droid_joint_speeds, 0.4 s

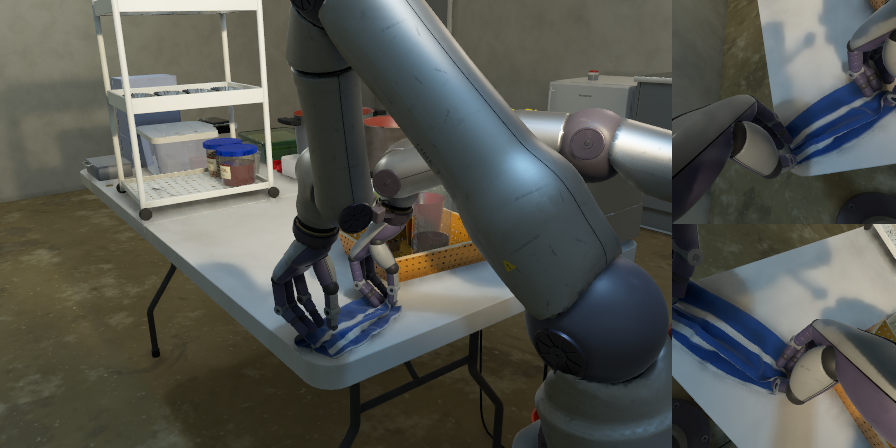R joints -45 85 40 -20 54 16, 532 242 22, -27 -22 -94, 74 58 -35, 18, tips 17 35 136, 24 68 137, 6 70 136, -13 67 134. L joints 24 22 136 -111 19 120, 419 376 55, -19 -24 -95, -75 -59 30, 17, tips 17 -35 137, 24 -68 138, 6 -68 138, -13 -68 134. Camera -368 519 481, 93 -20 -32, -22 -98 -3

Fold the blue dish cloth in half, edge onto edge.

[-0.02, -0.26, 0.53, -0.16, -0.41, 0.19, 0.81, 0.000, 0.000, 0.000, 0.000, 0.000, 0.000, 0.000, 0.000, 0.000, 0.000, 0.000, 0.000, 0.00, 0.00, 0.00, 0.00, 0.00, 0.00, 0.84, 0.000, 0.000, 0.000, 0.000, 0.000, 0.000, 0.000, 0.000, 0.000, 0.000, 0.000, 0.000]
